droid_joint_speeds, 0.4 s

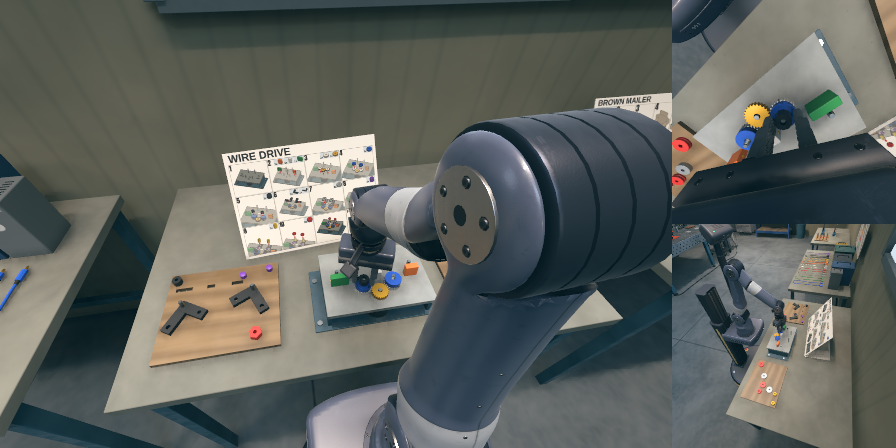R joints -3 15 112 0 53 -156, 374 14 116, 0 0 -100, 36 93 0, 29. Torso joints 500. Base. Head -10 46. Camera 20 140 677, 69 -12 -72, -17 -99 0

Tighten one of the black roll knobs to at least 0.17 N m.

[0.00, 0.00, 0.00, 0.00, 0.00, -0.01, 1.00, 0.000, 0.000, 0.000, 0.000, 0.00, 0.00]
